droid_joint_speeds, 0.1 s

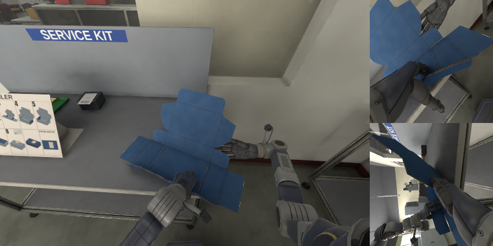R joints 41 37 -28 42 102 -115 23, 446 -202 967, -52 76 39, 60 65 -47, 31, tips 56 103 75, 27 144 96, 5 155 101, -17 146 96, -40 123 85. L joints -17 -5 -30 117 -16 -75 18, 332 -27 864, 4 -1 -100, -90 44 -4, 96, tips 15 12 123, 21 -106 124, 4 -109 125, -12 -106 122, -28 -104 103. Torso joints 611. Base. Camera 111 -5 1475, 71 -3 -71, -5 -100 0

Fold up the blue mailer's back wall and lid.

[0.04, 0.09, -0.20, 0.05, 0.08, -0.05, -0.10, 0.70, -0.015, 0.001, -0.003, -0.001, -0.011, 0.000, 0.000, 0.000, 0.000, 0.000, 0.000, 0.000, -0.002, 0.017, -0.015, 0.00, 0.02, 0.00, 0.02, 0.01, -0.05, 0.00, 0.00, 0.000, 0.000, 0.000, 0.000, 0.000, 0.000, 0.000, 0.000, 0.000, 0.000, 0.000, 0.000, 0.000, 0.000, 0.000, -0.011, 0.000, 0.000, 0.00]
